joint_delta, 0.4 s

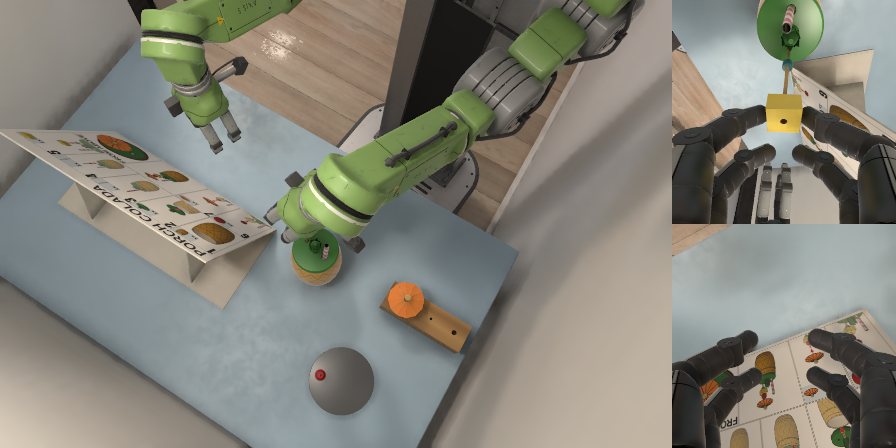R joints 1 -28 78 61 123 144 47, 453 -204 200, 0 1 -100, 26 97 1, 40, tips 18 -28 147, 18 28 147, -18 28 147, -18 -28 147. L joints -11 -10 74 52 83 -147 -105, 493 22 268, -4 -37 -93, 99 -10 0, 24, tips 18 19 146, 18 -20 147, -18 -15 145, -18 15 145. Torso joints 839. Base. Camera 670 223 1040, -24 -17 -96, -62 79 2

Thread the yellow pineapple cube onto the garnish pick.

R500500500500500500500501t500500499i500500500m500500500r500500500 L500499482513487515486485t500497499i500504499m500500500r500500500 B500500500
